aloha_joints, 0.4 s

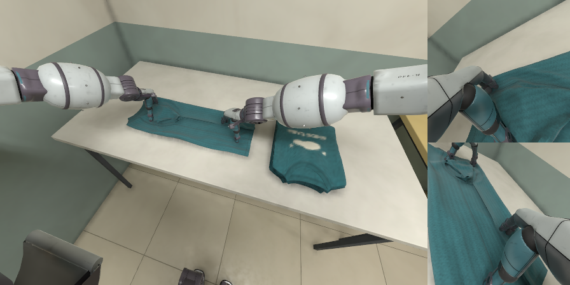R joints 116 18 -126 95 -134 29 -112, 723 100 823, 2 1 -100, 74 67 2, 117, tips 22 -7 152, 30 129 154, 6 131 154. L joints 109 69 -117 90 46 -38 72, 746 558 822, 2 1 -100, -94 -35 -2, 119, tips 21 14 152, 30 -128 154, 6 -129 155. Torso joints 485. Base. Head 17 53. Camera 183 22 1441, 57 18 -80, 30 -96 0
[1.903, 1.202, -2.043, 1.574, 0.801, -0.662, 1.250, 1.00, 0.021, 0.014, 0.152, 0.030, -0.128, 0.154, 0.006, -0.129, 0.155, 2.017, 0.322, -2.201, 1.653, -2.334, 0.506, -1.963, 0.98, 0.022, -0.007, 0.152, 0.030, 0.129, 0.154, 0.006, 0.131, 0.154, 0.485, 0.000, 0.000, 0.000, 0.301, 0.929]

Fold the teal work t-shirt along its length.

[1.912, 1.168, -2.055, 1.517, 0.861, -0.601, 1.155, 1.00, 0.021, 0.013, 0.152, 0.030, -0.129, 0.154, 0.006, -0.130, 0.155, 1.988, 0.343, -2.162, 1.695, -2.398, 0.596, -1.881, 0.98, 0.022, -0.007, 0.152, 0.030, 0.129, 0.154, 0.006, 0.129, 0.154, 0.485, 0.000, 0.000, 0.000, 0.301, 0.929]
